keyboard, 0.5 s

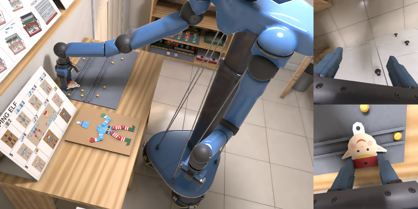R -366 1086 1097, 0 100 0, -18 0 -98, 49. L 291 1093 549, -2 100 -2, 77 0 -63, 94. Base. Camera 1120, 10 74 67, 99 -13 0

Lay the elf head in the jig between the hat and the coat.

R> r22 x11
